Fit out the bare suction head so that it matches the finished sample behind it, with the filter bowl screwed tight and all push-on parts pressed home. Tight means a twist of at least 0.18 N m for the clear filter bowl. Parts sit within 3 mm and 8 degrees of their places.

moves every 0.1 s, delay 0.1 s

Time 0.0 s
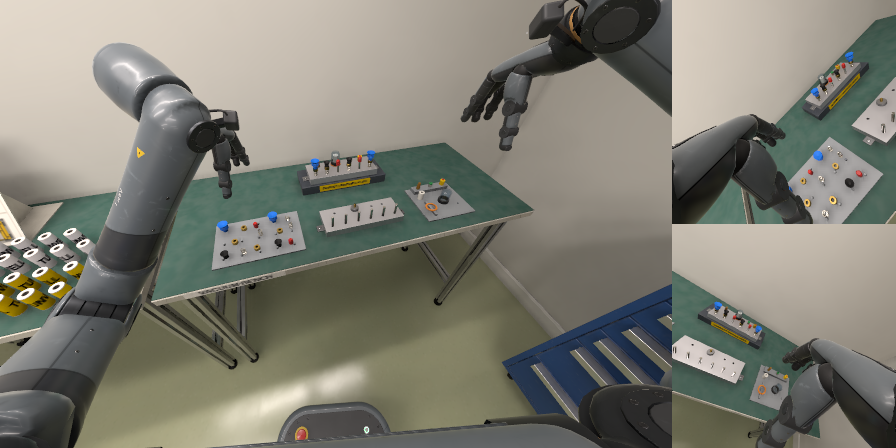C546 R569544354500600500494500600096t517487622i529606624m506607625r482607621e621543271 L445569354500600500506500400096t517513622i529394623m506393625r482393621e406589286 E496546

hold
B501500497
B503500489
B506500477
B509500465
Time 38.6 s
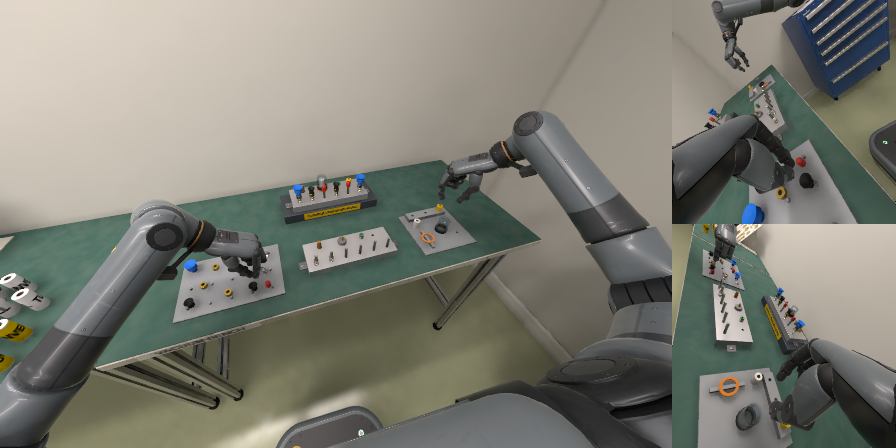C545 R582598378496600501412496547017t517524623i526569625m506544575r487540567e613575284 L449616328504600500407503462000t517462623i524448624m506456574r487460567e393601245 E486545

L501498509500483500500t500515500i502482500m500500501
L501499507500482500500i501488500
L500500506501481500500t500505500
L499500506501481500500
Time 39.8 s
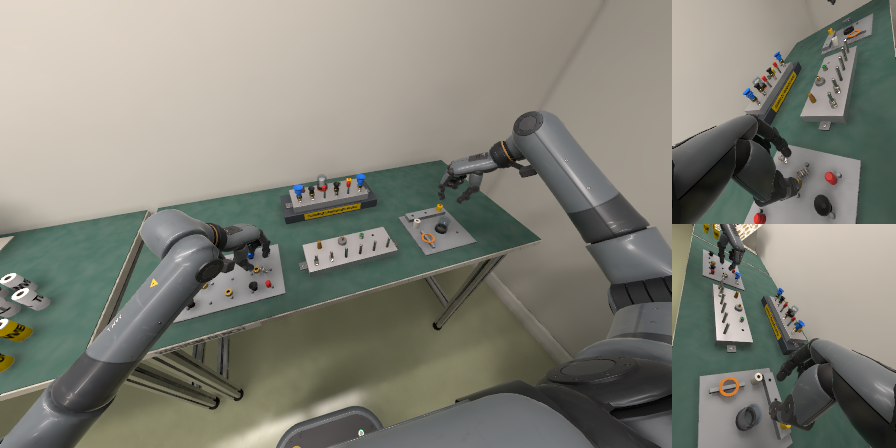C545 R582598378496600501412496547017t517524623i526569625m506544575r487540567e613575284 L449617337503600502465503406017t517477623i526431625m506456575r487460567e399607243 E486545

L499502507500481501500
L500502506500482501500
L500501506501482500500
L499501506501482500500
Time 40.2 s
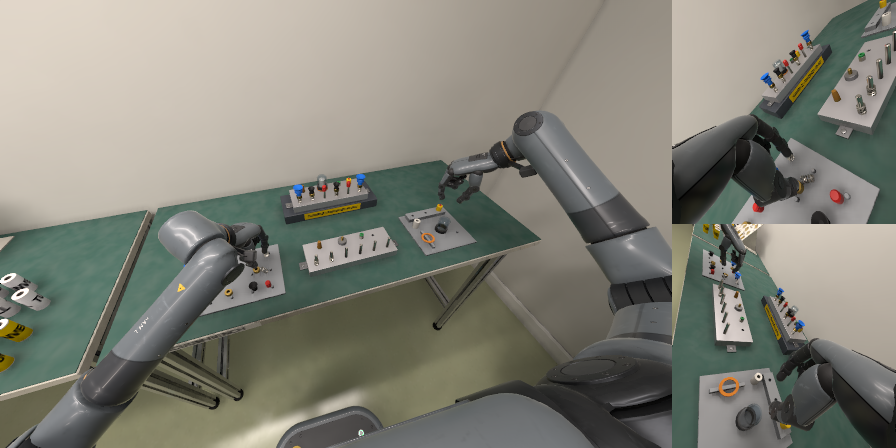C545 R582598378496600501412496547017t517524623i526569625m506544575r487540567e613575284 L449617340502600503492503400017t517477623i526431625m506456575r487460567e403610245 E486545

L500502507500481500500
L500501507500481501500
L500501507500482501500
L500502506500482500500
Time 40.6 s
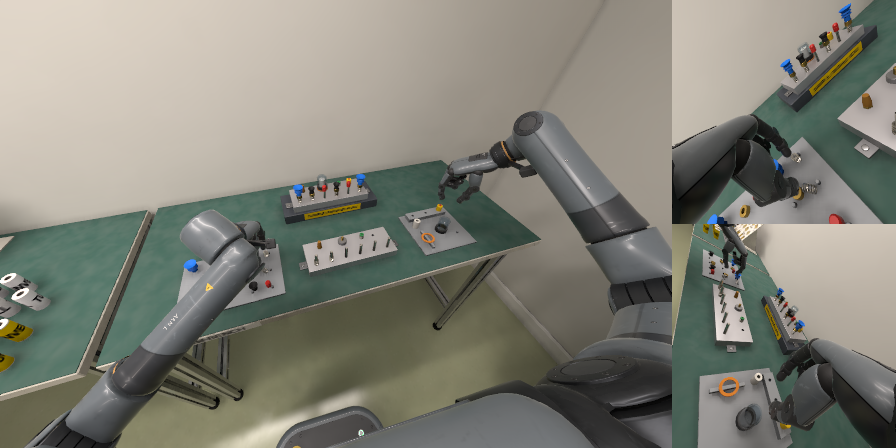C545 R582598378496600501412496547017t517524623i526569625m506544575r487540567e613575284 L449618343500600504521503402017t517477623i526431625m506456575r487460567e408612250 E486545

L501502506500481500500
L501502506500481501500
L501502506500482501500
L500502506500482500500
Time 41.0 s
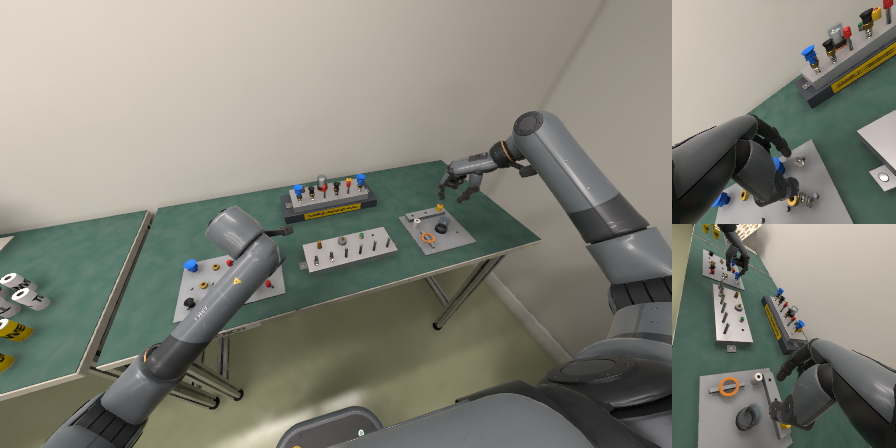C545 R582598378496600501412496547017t517524623i526569625m506544575r487540567e613575284 L449619346499600504547504412017t517477623i526431625m506456575r487460567e415613255 E486545

L500503506500482500500
L500505508500484500500
L499509510500489500500
L499508507500494500500
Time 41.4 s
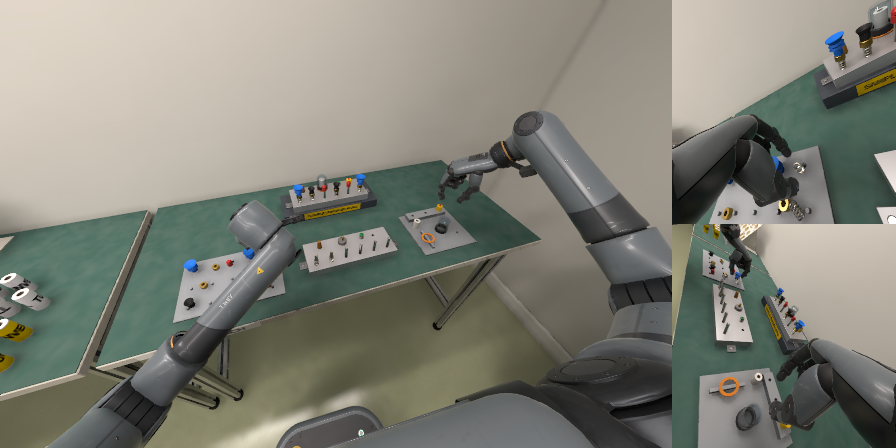C545 R582598378496600501412496547017t517524623i526569625m506544575r487540567e613575284 L449621349499600503566503425017t517477623i526431625m506456575r487460567e421613260 E486545

L499503503
hold
hold
L500506500t500499500
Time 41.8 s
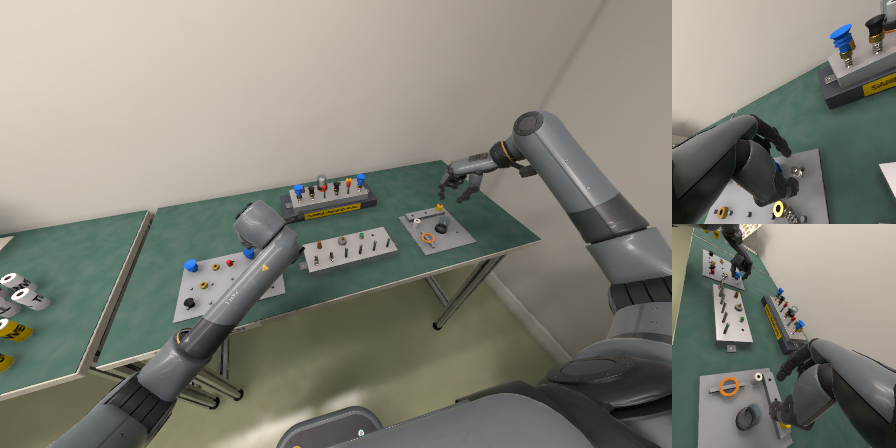C545 R582598378496600501412496547017t517524623i526569625m506544575r487540567e613575284 L449622350499600503567503426017t517477623i526431625m506456575r487460567e422613261 E486545

L500511500t500495500i499504500
L499512500
L499509500t500495500
Lt500496500i499504500
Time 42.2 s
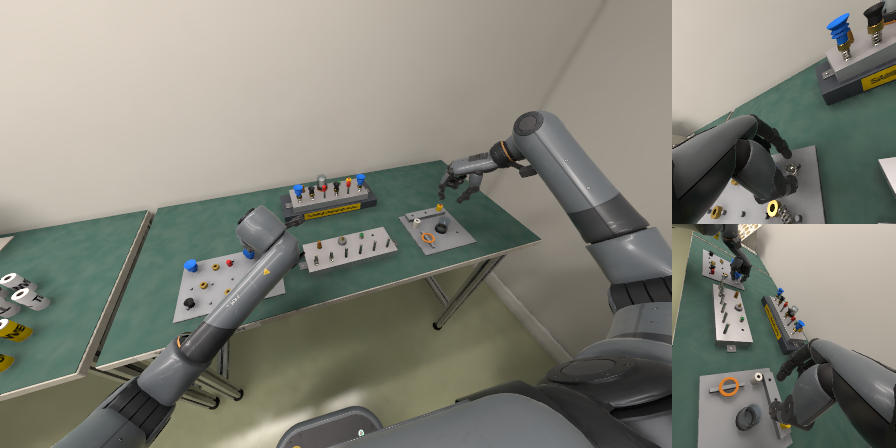C545 R582598378496600501412496547017t517524623i526569625m506544575r487540567e613575284 L448626350499600503567503426010t517472623i525435625m506456575r487460567e421614259 E486545

Lt500497500i499504500
Lt500497500i500504500
Lt500496500i499505500
Lt500496500i500505500
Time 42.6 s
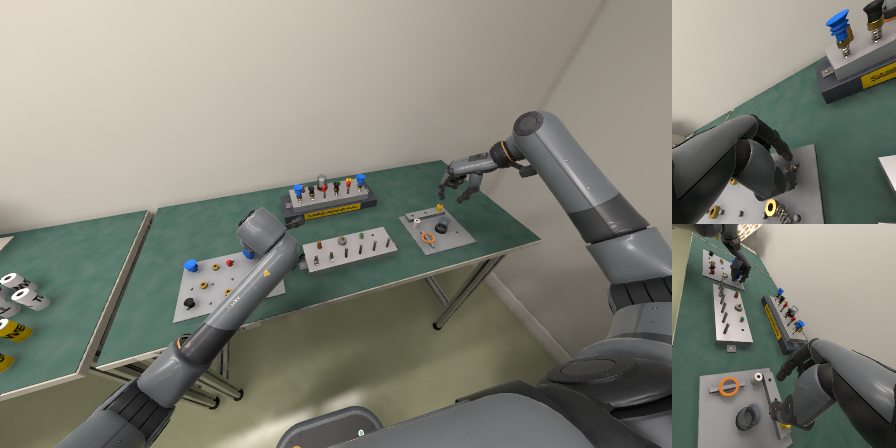C545 R582598378496600501412496547017t517524623i526569625m506544575r487540567e613575284 L448627350499600503567503426004t517469623i525439625m506456575r487460567e421614259 E486545

L500499500t500496500i500505500
L500494500t500496500i499505500
L502489499500501500500t501497499i500503499m500500499
L512487499500505500500t501494498i499507497m500500497r500500497
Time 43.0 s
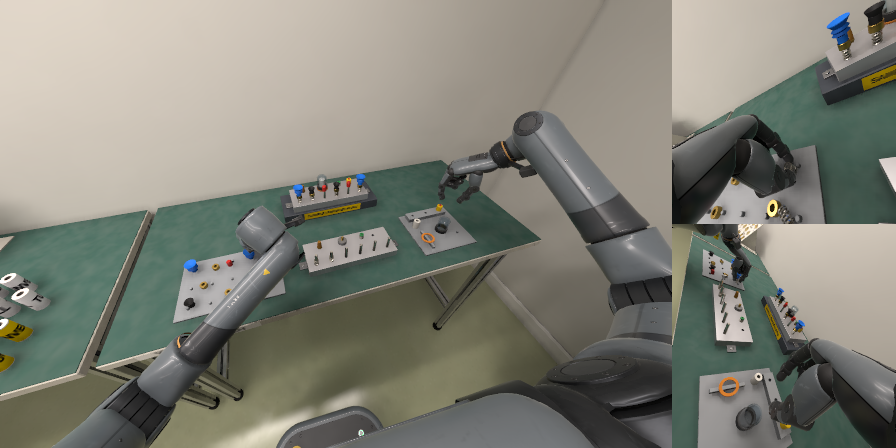C545 R582598378496600501412496547017t517524623i526569625m506544575r487540567e613575284 L449624350499600503566503425001t516466624i524442626m506456575r487460567e422613259 E486545

L523487500500510500500t501493497
L530488501500514500500t501491498i499509497m500500497r500500497
L533489501500517500500m500500497r500500497
L532491500500519500500t502492498m500500497r500500497e501495508
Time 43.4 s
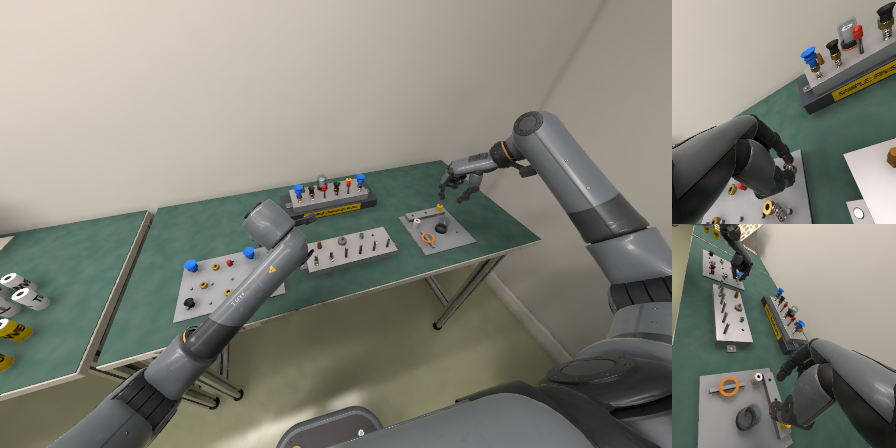C545 R582598378496600501412496547017t517524623i526569625m506544575r487540567e613575284 L460619350499600504551503414000t516466623i524443625m506456571r487460563e424612263 E486545

L532492499500519500500m500500497e500495508
L532492500500518500500m500500497r500500497
L533492500500518500500
L533492500500519499500m500500497r500499497
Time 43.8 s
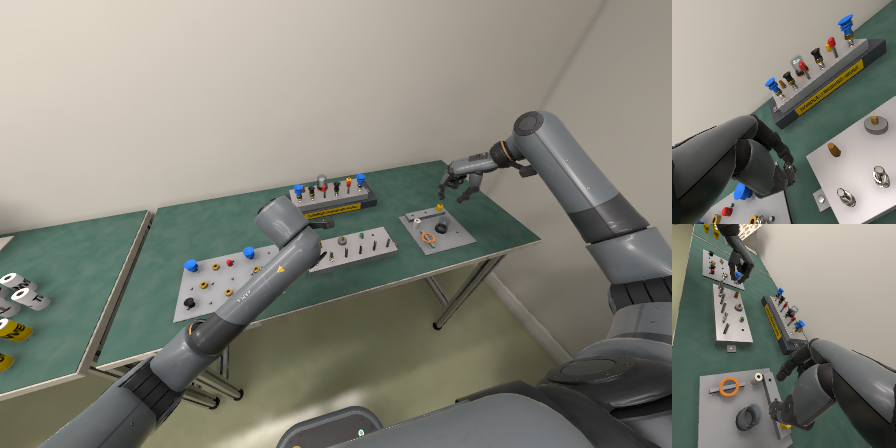C545 R582598378496600501412496547017t517524623i526569625m506544575r487540567e613575284 L474616350499600503526504403000t516466623i524443625m506456568r487460560e425610266 E486545

L532491500500519499500
L532491500500518499500m500500497r500499498
L532491500500518500500
L533492500500518500500
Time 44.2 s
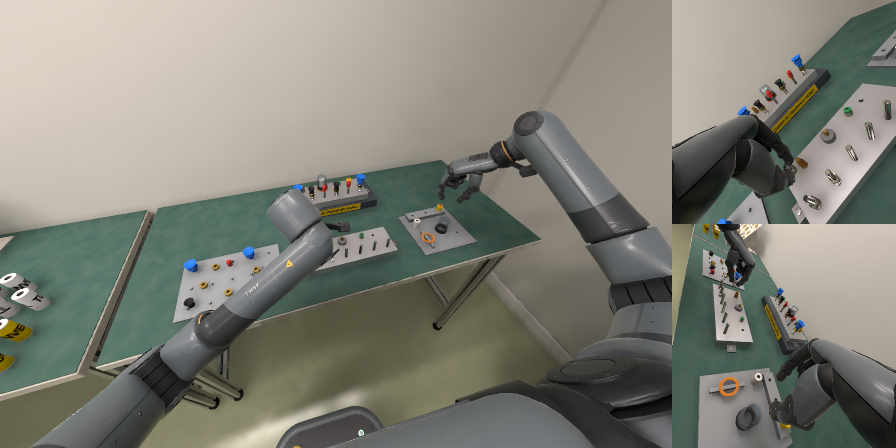C545 R582598378496600501412496547017t517524623i526569625m506544575r487540567e613575284 L488612350501600503498503400000t516466623i524443625m506456565r487458557e428608271 E486545

L533492500500518499500t503492498m500499499r500499499e500487515
L533493500500518499500e495482518
L532493500500518499500e499483517
L533494500500519499500e500481517
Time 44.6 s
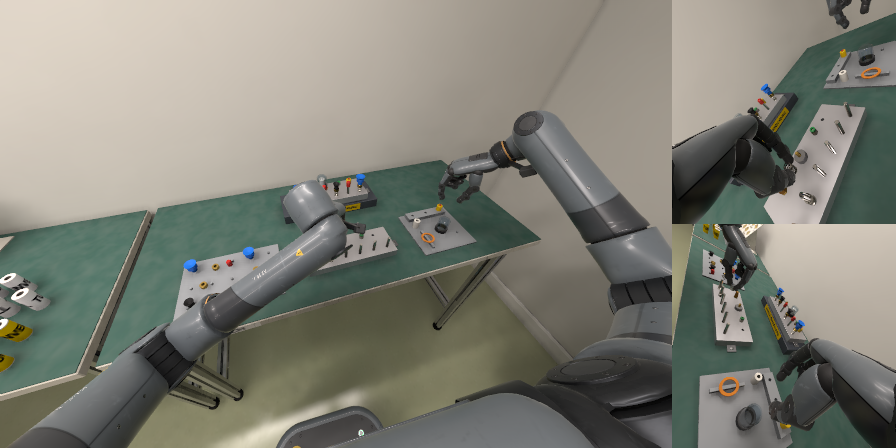C545 R582598378496600501412496547017t517524623i526569625m506544575r487540567e613575284 L503609350502600503471503404000t516466623i524443625m506455564r486458556e429601278 E486545

L533495500500518499500e502481517
L526501500500512500500e504488511
L519507499500506499500e503493506
L510507500501503499500e499496503
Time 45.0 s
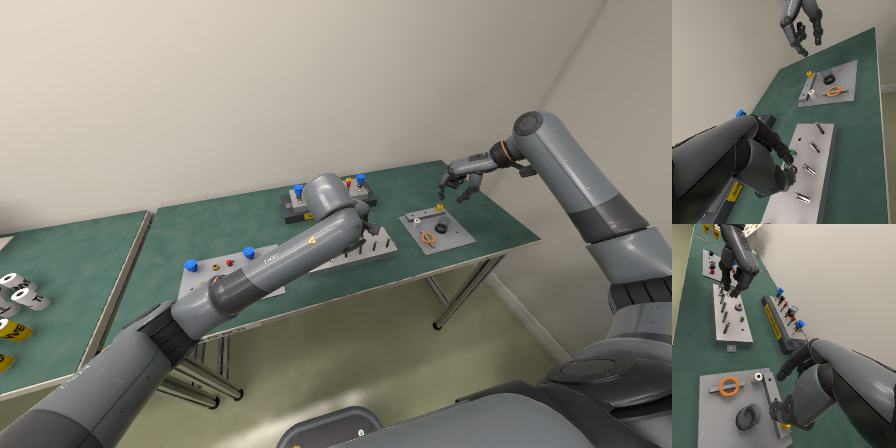C545 R582598378496600501412496547017t517524623i526569625m506544575r487540567e613575284 L514610350502600502454503411000t516466623i524443625m506455564r486457556e430595283 E486545

hold
hold
hold
L500500499
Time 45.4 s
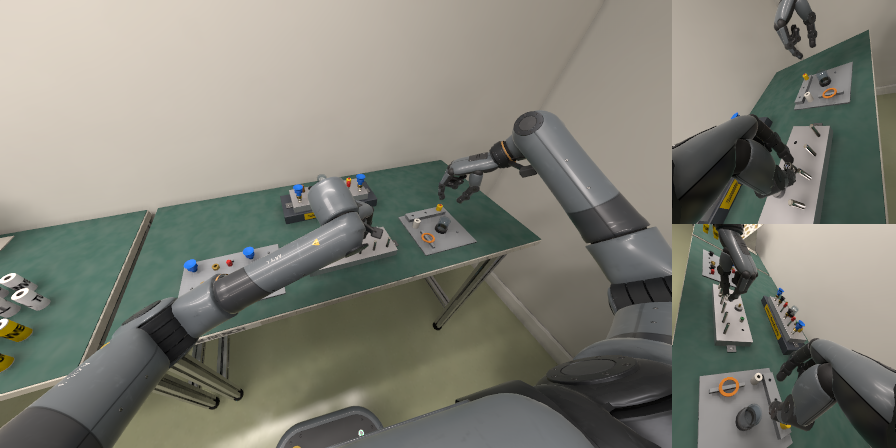C545 R582598378496600501412496547017t517524623i526569625m506544575r487540567e613575284 L515610350503600503453504412000t516466623i524443625m506455564r486457556e430595284 E486545

L501501499
L502503498501500499500
L503505498502500499500
L501506499
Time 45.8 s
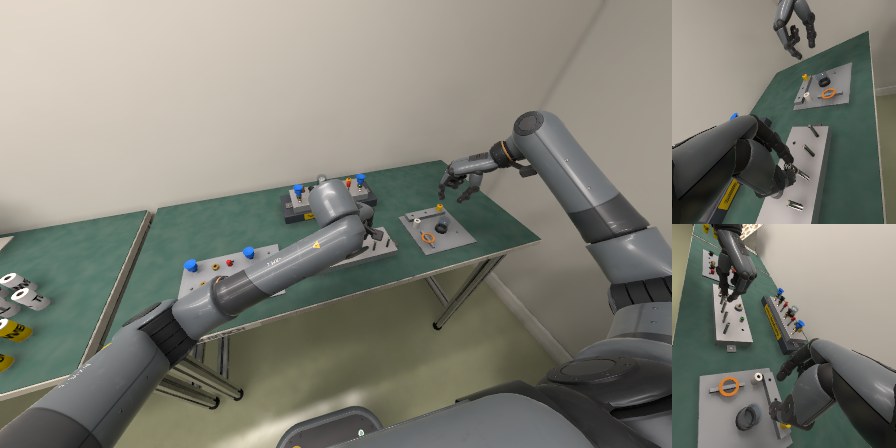C545 R582598378496600501412496547017t517524623i526569625m506544575r487540567e613575284 L516611350504600504453506412000t516466623i524443625m506455564r486457556e429596283 E486545

L500506500
L499505500
hold
hold
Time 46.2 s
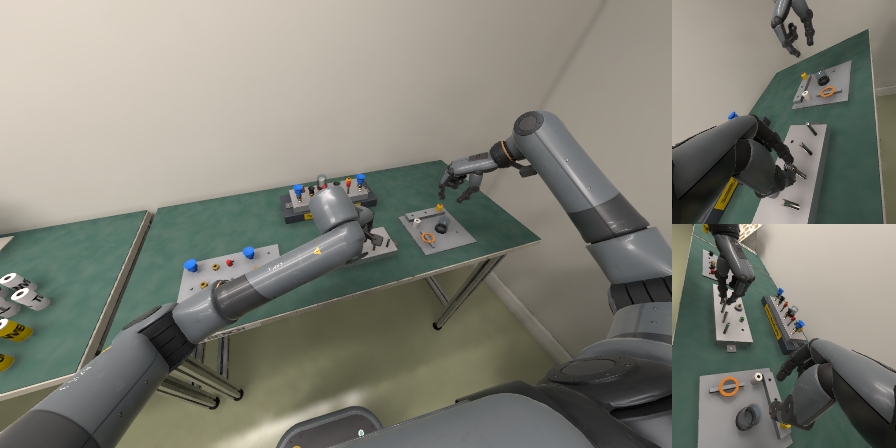C545 R582598378496600501412496547017t517524623i526569625m506544575r487540567e613575284 L516613350504600505453506412000t516466623i524443625m506455564r486457556e429597282 E486545

L500501500
L500511500
L500521500
L499521500
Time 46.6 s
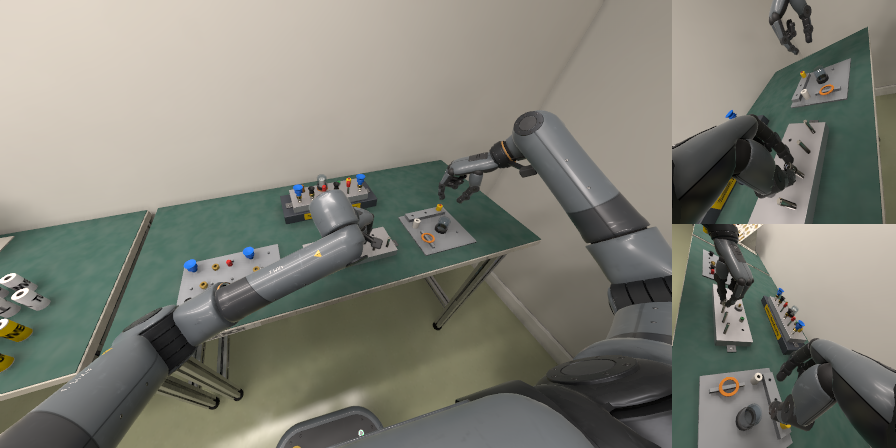C545 R582598378496600501412496547017t517524623i526569625m506544575r487540567e613575284 L516618350504600505453506412000t516466623i524443625m506455564r486457556e429598281 E486545

L500516500
L500508500
hold
hold
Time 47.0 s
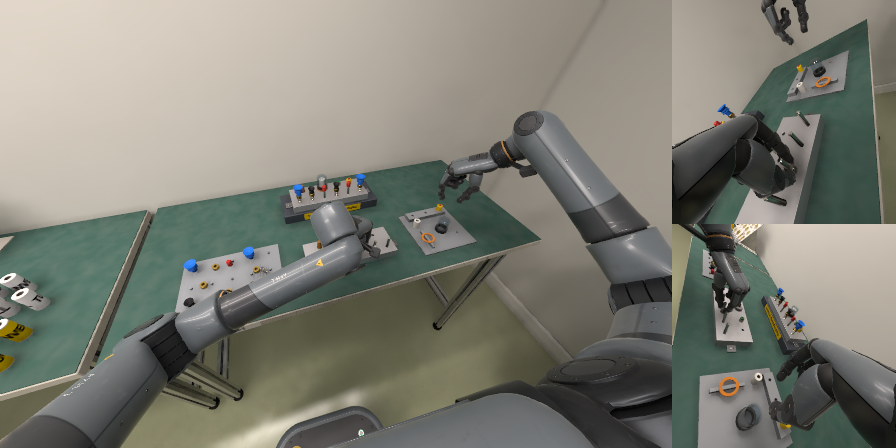C545 R582598378496600501412496547017t517524623i526569625m506544575r487540567e613575284 L516622350504600505453506412000t517466623i524443625m506455564r486457556e429600279 E486545

Li499508497
Lt502498500i499500500
Lt501514503i502482503m500501503r500500502
Lt499531502i502471503m500500506r500501505
Lt499540499i503464500m500499507r500503507
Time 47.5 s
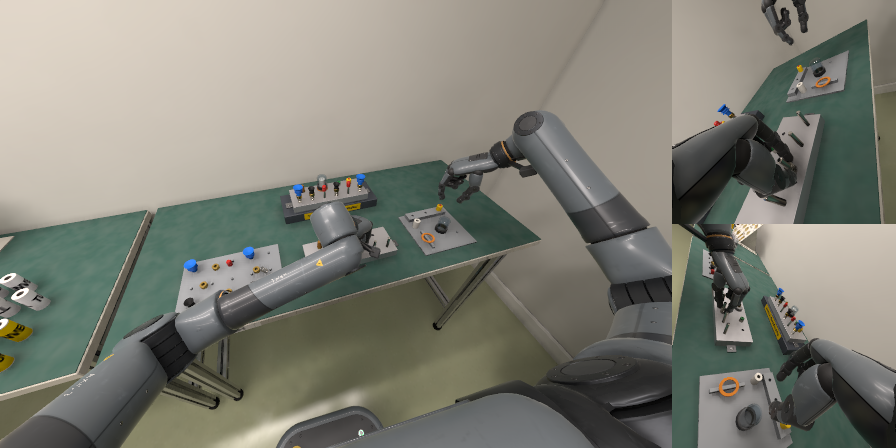C545 R582598378496600501412496547017t517524623i526569625m506544575r487540567e613575284 L516622350504600505453506412019t517477626i526428628m506456566r487458558e429600279 E486545

Lt500533497i503467496m500499507r500502507
Lt501521496i502478495m500500505r500500506
Lt500511497i501488497m500501504r500500504
hold
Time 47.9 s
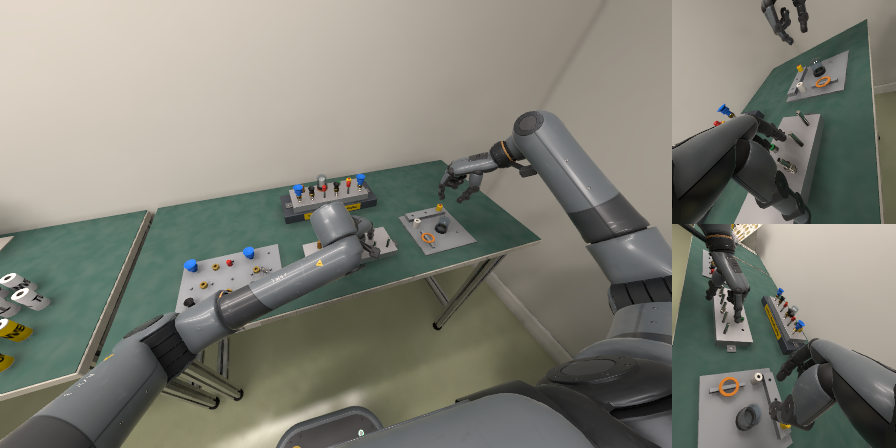C545 R582598378496600501412496547017t517524623i526569625m506544575r487540567e613575284 L516622350504600505453506412069t517511623i529396624m506456574r487459566e429600279 E486545

Lt500502499
R500500500t500498501i500501500 L499499500t500493501i499506501
R503504508500502500500i500503500 L489493498t500487502i499512502
R506510518500505500500t500498500 L475486495t500484499i499511501
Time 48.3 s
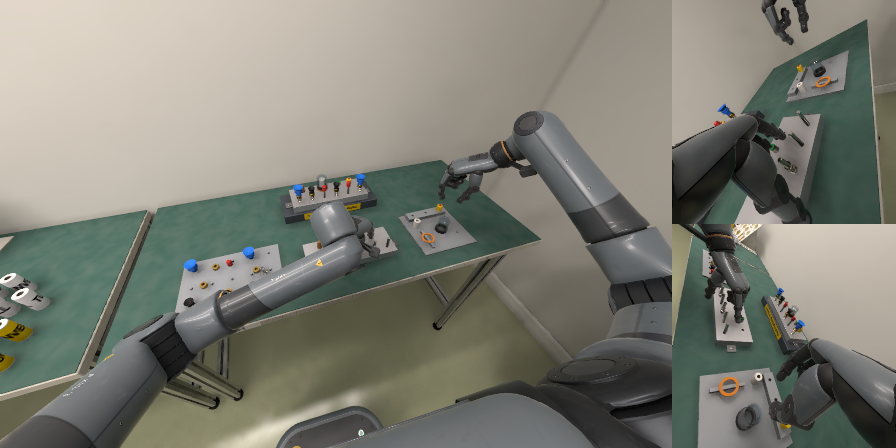C545 R582599379496600501412496548019t517522624i526570625m506544575r487540567e613575285 L514621350504600505453506412062t517507623i528401625m506456575r487460567e427600279 E486545

R509519527500509500500t500499500 L461484493t500485493i499512496
R510526531500512500500 L453484491t500487488i499511493
R510529531500513500500 L450485490499500501500t500488486i499512487
R510528528501512499500 L450486489t500489490i499511487
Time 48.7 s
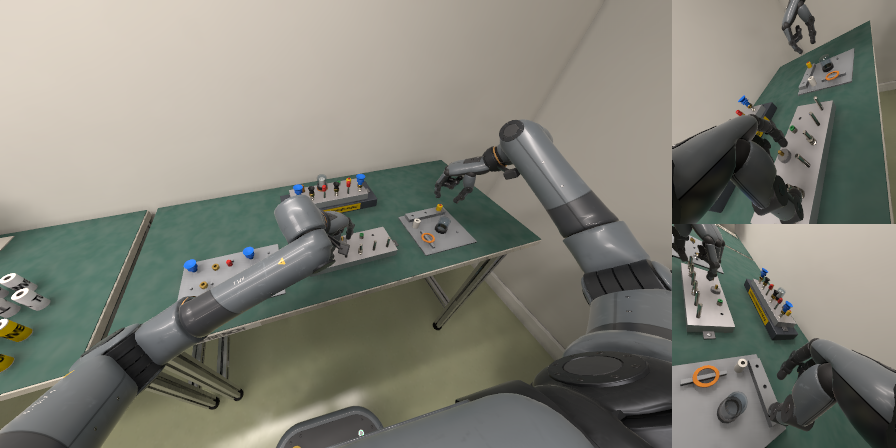C545 R586609392496600500421496561021t517521624i526572625m506544575r487540567e608577292 L496614346504600505453506412035t517488613i527417618m506456575r487460567e414600272 E486545

R508525521501509499500 L449486489t500489495i499510491e464493478
R505521514501506499500 L449486489t500494499i499510496
R502512507 L449485490t501498499i500502498r500500499
R501505502 L447485489t500501500i500501500r500499500
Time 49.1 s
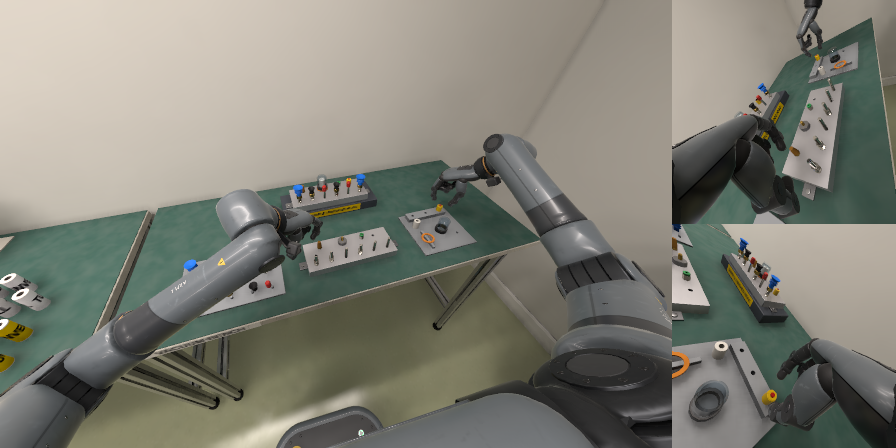C545 R589618399497600501427497568021t517521624i526572625m506544575r487540567e604579296 L474608341503600505453506412020t517479608i526428609m506456575r487460567e399597262 E486545

L448485489498500500500t500498500i500502500r500499500
L449486489t500499500i500501500r500500501
L450487490t500494499i499507498m500500498r500500498
L449488491499500501500t500500499i500501500m500500501r500501500
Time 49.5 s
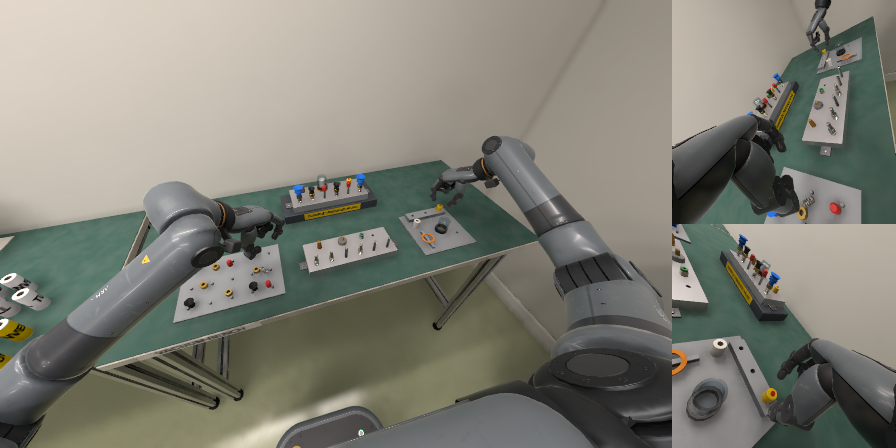C545 R589618399497600502427497568021t517521624i526572625m506544575r487540567e604580296 L452602337504600504453505412018t517477608i526430608m506456574r487460567e388593249 E486545

R500500500 L456489492t500496499i499505499m500500499r500500498
L465490493t500502500i500499501m500500501r500500501
L480494495t500501501
L492498498i500498501
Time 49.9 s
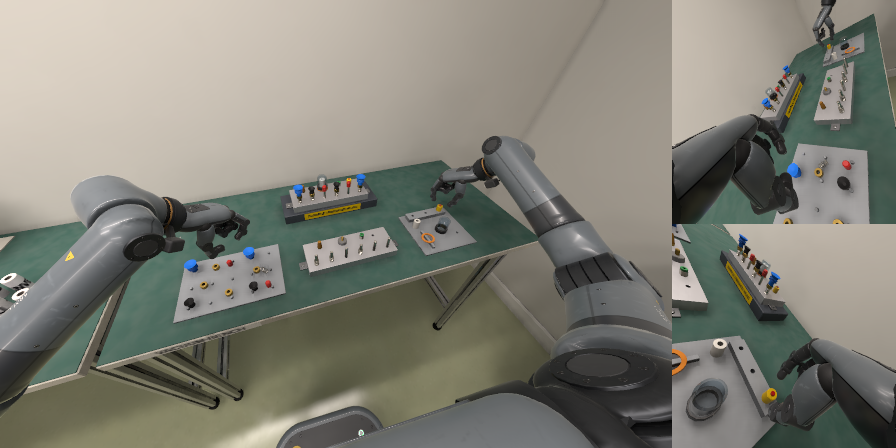C545 R589618399497600502427497568021t517521624i526572625m506544575r487540567e604580296 L437599334503600503453504412016t517476607i526432609m506456574r487460566e383589241 E486545

hold
hold
R499506500t500503500i500497500
R498513499t500506500i499494500
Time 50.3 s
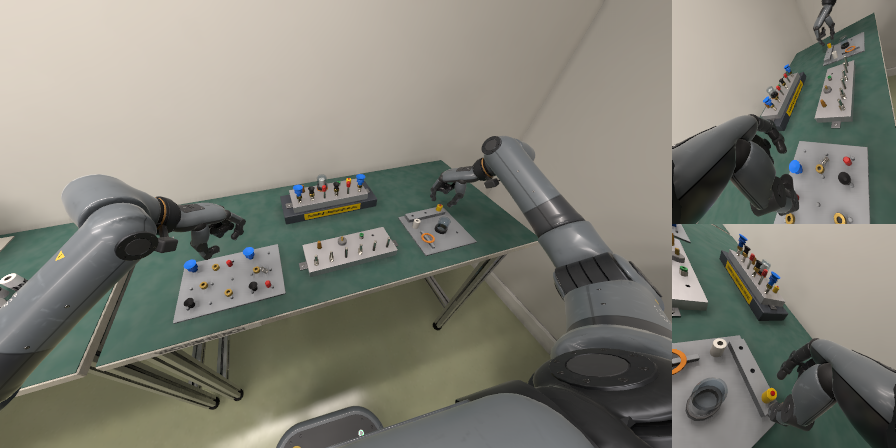C545 R589619399497600502427496568020t517521624i526572625m506544575r487540567e603580296 L437599334503600503453504412017t517477608i526431609m506456575r487460567e383589241 E486545

R498514499
R500510499t500505500i499494500
R500505499t500504500i499493500
Rt500504500i499493500
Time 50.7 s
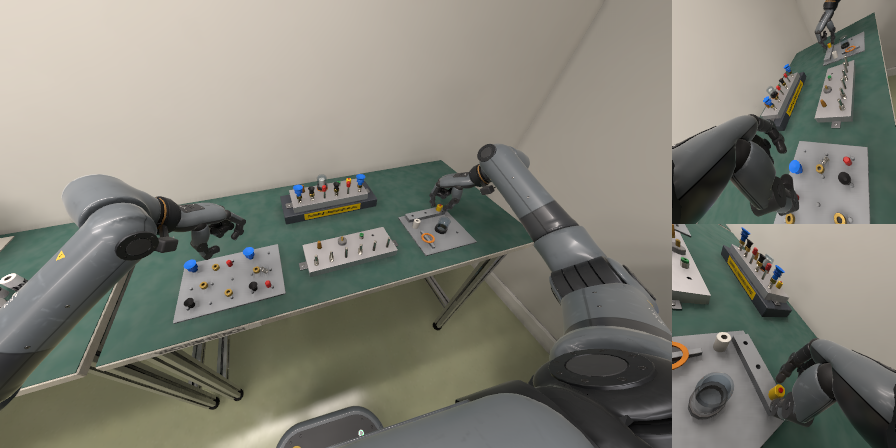C545 R588623398497600502427497568010t517528624i525564625m506544575r487540567e603582295 L437599334503600503453504412017t517477608i526431609m506456575r487460567e383589240 E486545

Rt500505500i499493500
R500499500t500505500i499493500
R501494500t501503499i500496498
R498489499t501506498i499493497m500500498r500500498
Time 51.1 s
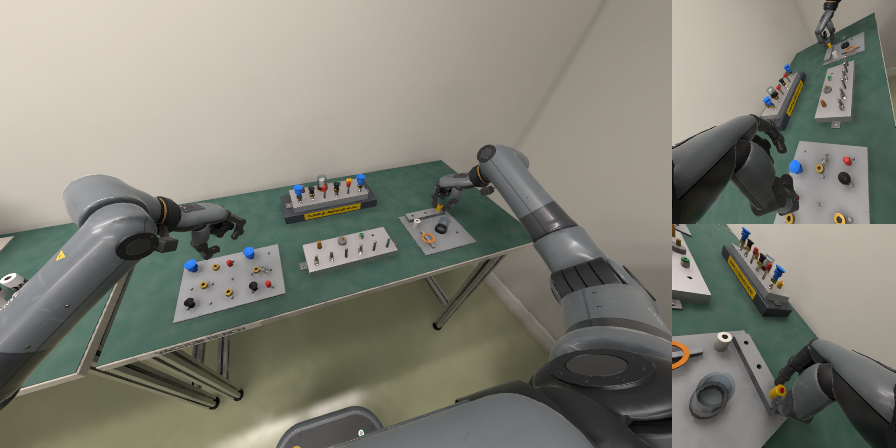C545 R588623398497600502427497568006t516530624i525559626m506544575r487540567e603582295 L437599334503600503453504412017t517477608i526431609m506456575r487460567e383589241 E486545

R486489493500499500500t501508497i499491496m500500497r500500497
R471492486500498500500i499492497
R460495480500497500500t501509498i499491497m500500497r500500497
R455496477500496501500t502509498m500500497r500500497
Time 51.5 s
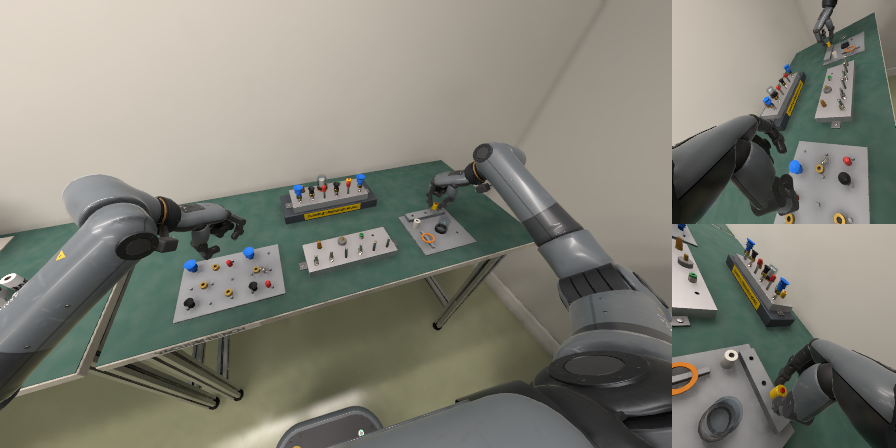C545 R578619393497600502425497566005t516531623i525559625m506544572r487540564e606583291 L437599334503600503453504412017t517477608i526431609m506456575r487460567e383589241 E486545

R453497476500496501500m500500497
R454497476499496501500m500500497r500500497
R454497475499495500500e503503493
R454497476500495500500m500500497r500500497
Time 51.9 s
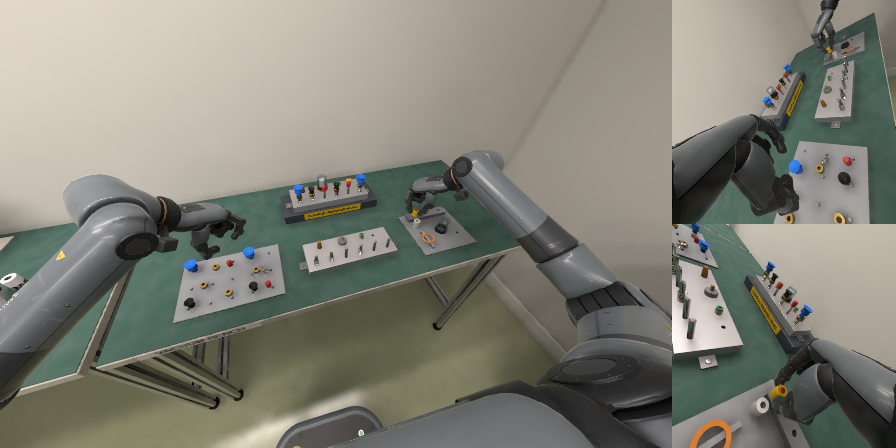C545 R558617383497600502421497561004t516531623i525559625m506544568r487540560e607586286 L437599334503600503453504412017t517477608i526431609m506456575r487460567e383589241 E486545

R454497478500496501500
R453497478500496501500
R457498479500496500500t503508498m500500497r500501499
R460501480500496500500
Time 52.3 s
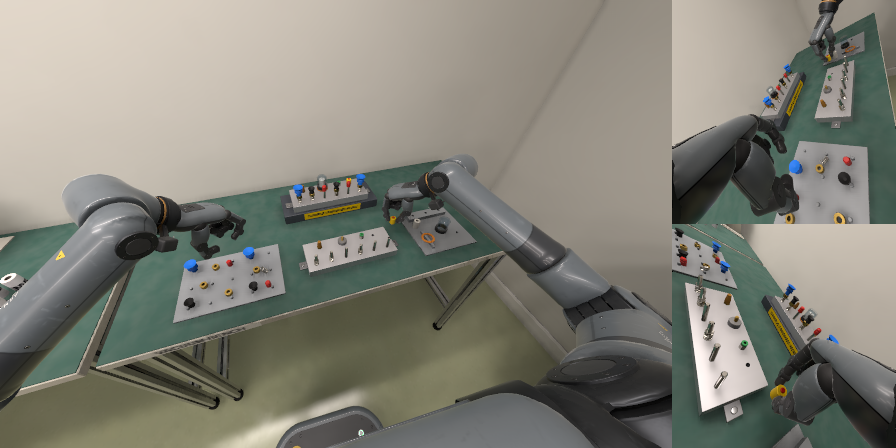C545 R538616373497600502418496557004t516531623i525559625m506544565r487541558e606588286 L437598334503600503453504412017t517477608i526431609m506456575r487460567e383589241 E486545

R470506485
R482509491499499501500m500501499r500501499
R492507496
R498503499
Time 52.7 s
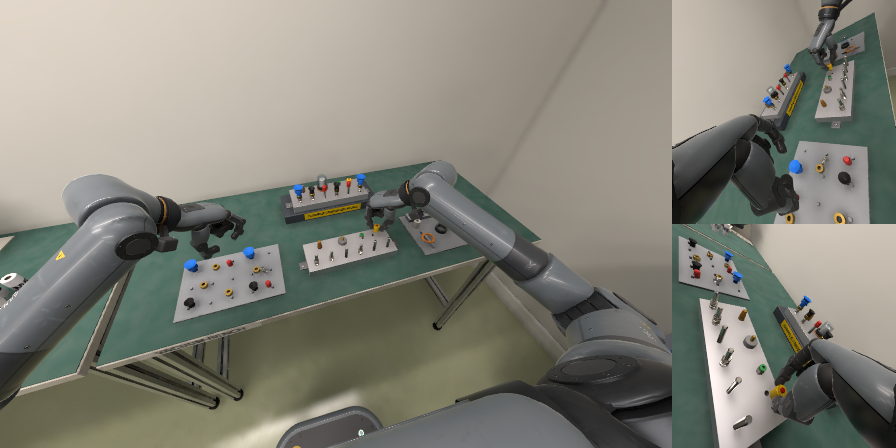C545 R529619369496600501416496555005t516531623i525559625m506545563r487542557e604591286 L437598334503600503453504412017t517477608i526431609m506456575r487460567e383589241 E486545

hold
hold
R500500500
R498501499
R497503498
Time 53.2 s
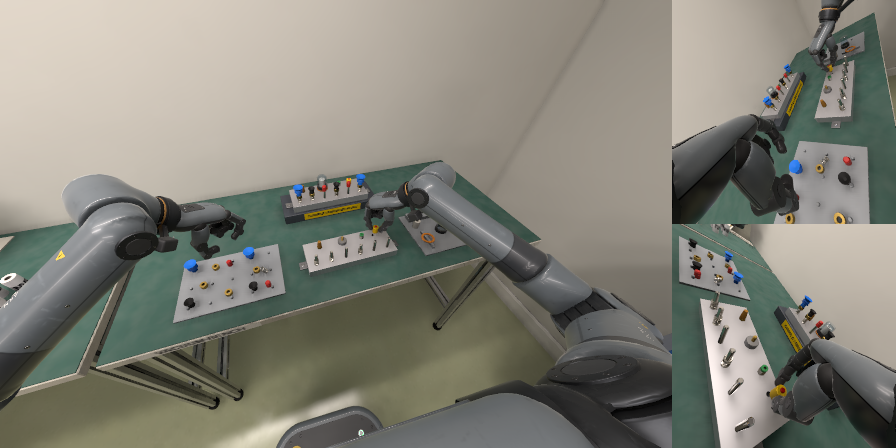C545 R529619368496600501417496555005t516531623i525559625m506545563r487542557e604591286 L437598334503600503453504412017t517477608i526431609m506456575r487460567e383589241 E486545

R496503498
R497504498
R498505499
R500504500
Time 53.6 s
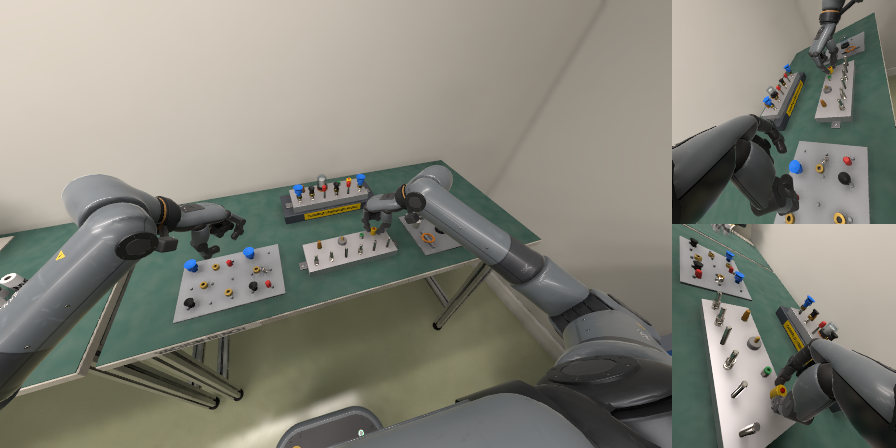C545 R528621368496600501417496555005t516530623i525559625m506545563r487542557e604592286 L437598334503600503453504412017t517477608i526431609m506456575r487460567e383589241 E486545

hold
hold
R500500500
R500502500t503513496i499487495m500500501r500501500
R500504500t503515496i499485495
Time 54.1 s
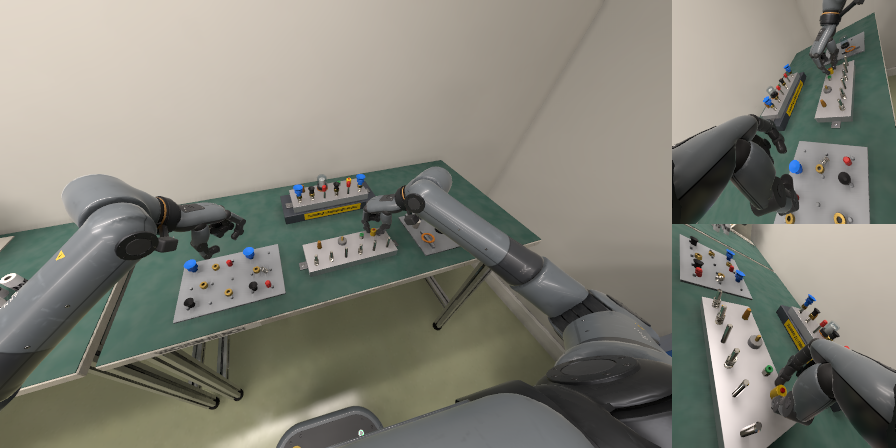C545 R528622368496600501416496555005t516530623i525559625m506545563r487542557e603592286 L437598334503600503453504412017t517477608i526431609m506456575r487460567e383589241 E486545

R500505500
R500506500t503515496
R500508500i499486494m500500499
R500501501500500500500
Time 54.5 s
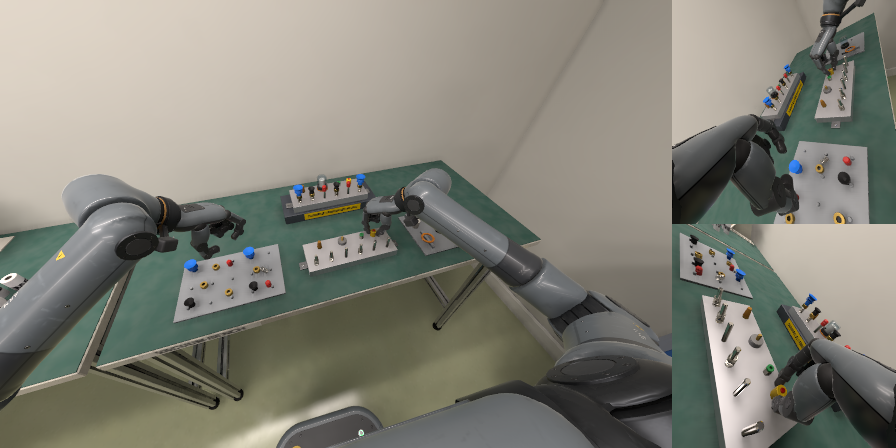C545 R528623368496600501417496555004t516531623i524558625m506545564r486543557e603592286 L437598334503600503453504412017t517477608i526431609m506456575r487460567e383589241 E486545

R500500500
hold
hold
hold
